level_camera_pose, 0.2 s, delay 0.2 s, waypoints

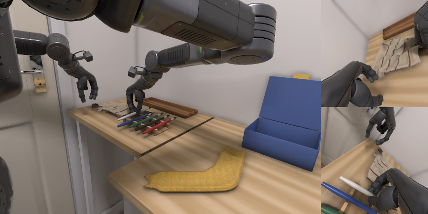R -92 232 678, 2 100 2, -77 0 64, 6, tips 15 35 125, 24 55 126, 6 57 126, -10 43 58, -22 41 53. L -294 195 717, 0 100 -1, -30 -1 -95, 38, tips 15 -20 125, 24 -73 126, 6 -74 126, -10 -40 66, -22 -39 60. Base. Camera 273, 1 30 95, 100 -3 0
R477558419502600502423500564006t500500500i500500500m500500500r500500500l500500500 L427549429500600499470499405038t500500500i500500500m500500500r500500500l500500500 B500500500

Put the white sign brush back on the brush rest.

R477561419500600501424500565005t500499500i500501500m500501500l501500501 L427549429499600499469499405038t500501500i499501501
